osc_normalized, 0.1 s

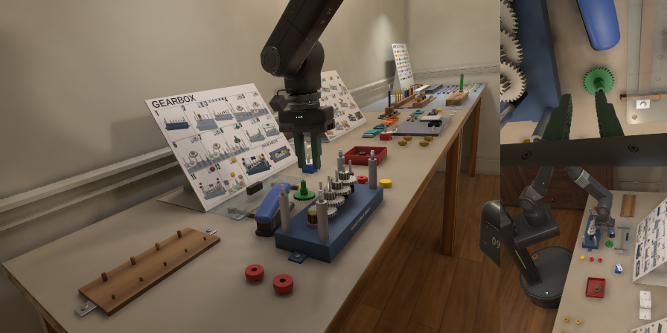R 405 -334 88, 0 1 -100, 84 -54 -1, 26. Base. Camera 437 336 287, 14 -95 -28, -99 -11 -12

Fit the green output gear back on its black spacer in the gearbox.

[0.026, -0.030, -0.047, 0.000, 0.000, 0.000, 0.35, 0.000, 0.000, 0.000]
